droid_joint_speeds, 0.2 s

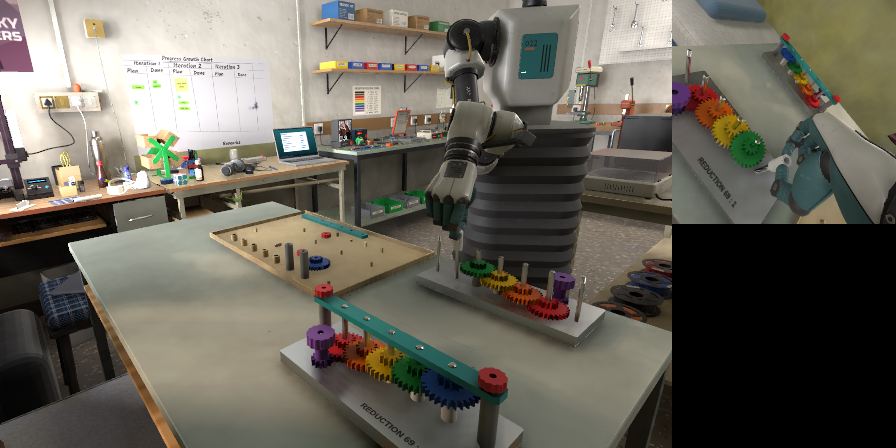R joints 24 -3 89 -16 -78 19, 564 -246 916, 1 0 -100, 94 -35 1, 4, tips 17 33 106, 18 59 108, 6 45 64, -10 43 57, -22 42 52. Torso joints 405. Base. Camera 1265 -348 1160, -94 -16 -30, -16 99 -3

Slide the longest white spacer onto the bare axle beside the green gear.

[-0.02, 0.00, -0.04, 0.00, 0.06, 0.02, 1.00, 0.000, 0.000, 0.000, 0.000, 0.000, 0.000, 0.000, 0.000, 0.000, 0.000, 0.000, 0.000, 0.000, 0.000, 0.000, 0.000, 0.000, 0.000, 0.00]
